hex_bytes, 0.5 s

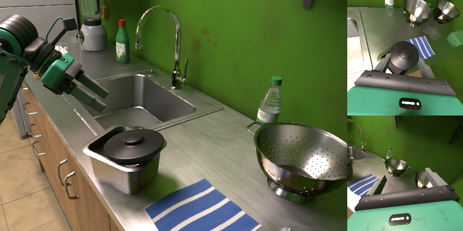R 179 227 168, 48 7 88, 81 -43 -41, 110. L -151 281 574, 77 64 4, 14 -10 -99, 77. Camera 1418, 2 48 88, 100 -5 0

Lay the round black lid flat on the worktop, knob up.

7FB80480280080080000074F875A5A8DD63F6BA4D2
